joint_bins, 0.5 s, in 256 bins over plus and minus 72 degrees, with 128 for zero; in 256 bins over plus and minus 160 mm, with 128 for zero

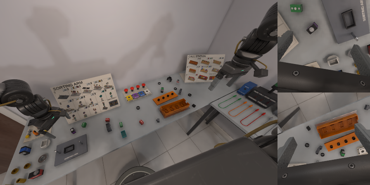R joints -2 126 1 117 -69 32 125, 353 -530 1137, 1 3 -100, 2 100 3, 110. L joints 107 42 -128 106 -62 5 -147, 500 341 920, 0 0 -100, -89 46 0, 110. Torso joints 757. Base. Camera 128 -24 1455, 67 -21 -71, -29 -96 0

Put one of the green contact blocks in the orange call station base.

141 111 112 124 129 125 123 255 128 128 128 128 128 128 128 255 128 128 128 128
